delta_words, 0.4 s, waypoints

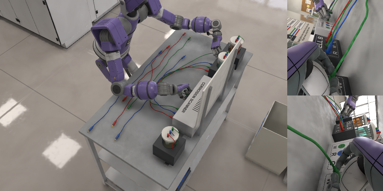R 242 1289 1032, 61 76 -22, 54 -20 82, 0, tips 20 36 105, 19 57 107, 7 45 62, -10 43 56. L 491 1292 1393, 42 77 -48, 54 21 81, 0, tips 18 -37 104, 19 -57 107, 6 -45 63, -10 -43 56. Base. Camera 1331, -3 78 63, 100 3 0

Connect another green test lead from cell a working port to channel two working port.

R right 9 up 1 near 9 tipaway 0 open 1t500519490i504480484m500500500r500500500 L right 11 up 2 near 6 tipaway 0t502481489i504520486m500500500r500500500 B500500500
